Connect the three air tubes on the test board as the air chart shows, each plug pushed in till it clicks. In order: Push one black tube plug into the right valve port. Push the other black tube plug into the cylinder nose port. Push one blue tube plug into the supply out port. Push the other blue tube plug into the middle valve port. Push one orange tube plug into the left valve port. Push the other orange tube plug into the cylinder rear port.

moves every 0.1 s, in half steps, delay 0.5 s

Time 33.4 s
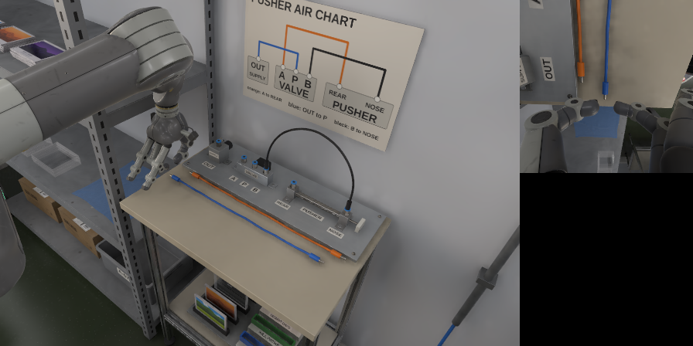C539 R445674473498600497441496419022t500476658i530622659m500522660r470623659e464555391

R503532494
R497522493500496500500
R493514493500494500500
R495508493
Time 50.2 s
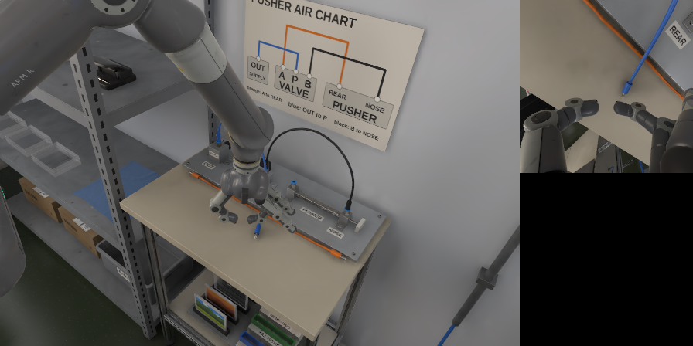C539 R503674418500600500600500501023t500476658i530625656m500522660r470624657e455528379

R501512506500508500500
R502524512500518500500
R503536519500526500500
R505540519500528498500
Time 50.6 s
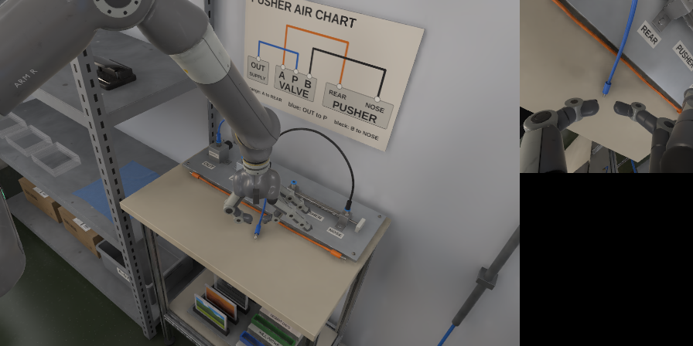C539 R510674418507600500600493499023t500476658i530625656m500522660r470624657e455529380

R504540513500518498500
R501534504500506500500e513526508
R500524502e510518501
R500516500e506512503
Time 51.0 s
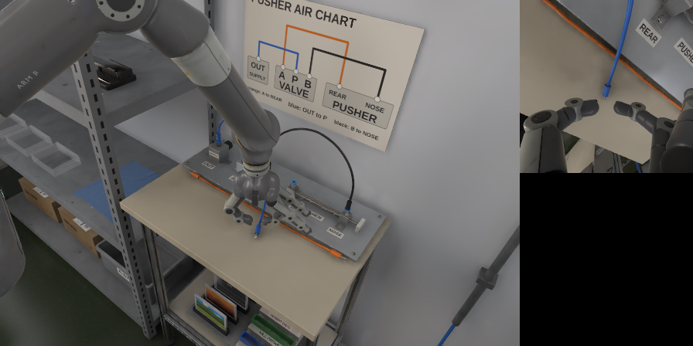C539 R510677420506600500600494492023t500476658i530625656m500522660r470624657e456531383

Re502504502
hold
hold
R500506498500502500500t500503501m500496500
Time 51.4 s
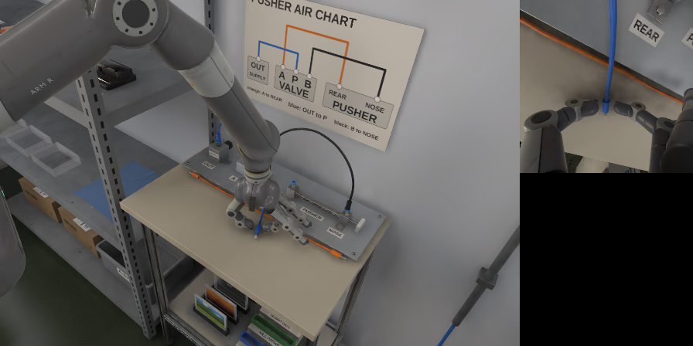C539 R511686422506600498597494478023t500476658i530625656m500522660r470624657e458539388

R500506498498504500500m500495500
Rt500503501m500495500
R502506498500500498500t500503501m500495500
Rm500495500
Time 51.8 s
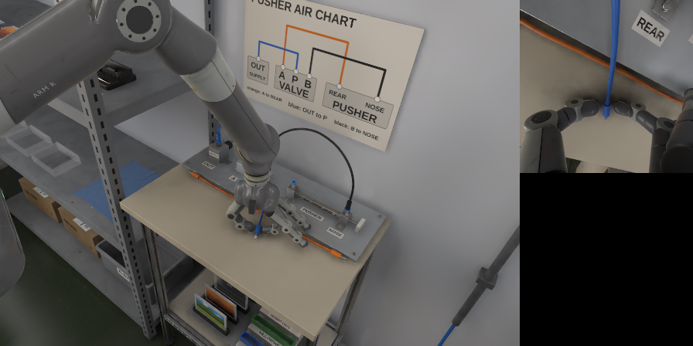C539 R511687422506600499597494479022t500477657i530625656m500522660r470624657e458539388

Rm500495500
Rt500498501m500499499
Rt500503499i500496504m500491495r500497503
Rt500509496i500493506m500483489r500493506
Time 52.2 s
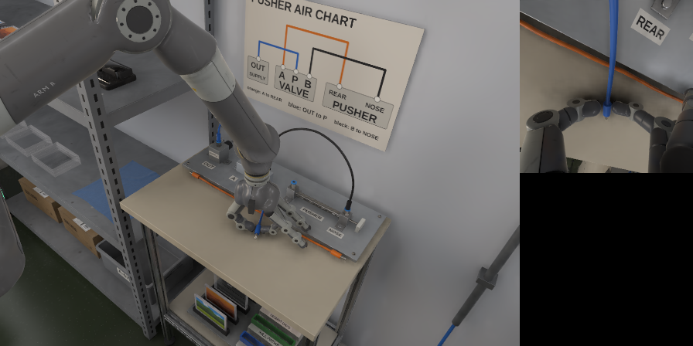C539 R511687422506600498597494477014t500480656i530625656m500517660r470624657e458539388

Rt500513493i500493506m500478485r500493506
R498504500i500493506m500480487r500492506
Rt500514494i500492506m500478487r500492506
Rr500492506
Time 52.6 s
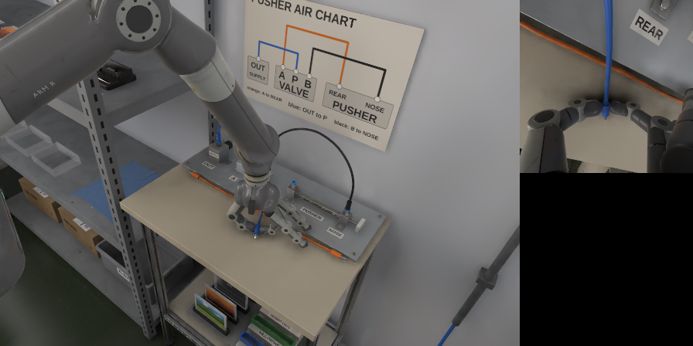C539 R511687422507600499597493477010t500481656i530625656m500514660r470624657e458539388

Ri500492506r500492505
Ri500492506m500477486r500492505
R498496500t500512494m500477485r500492505
R496488499i500492506r500492505
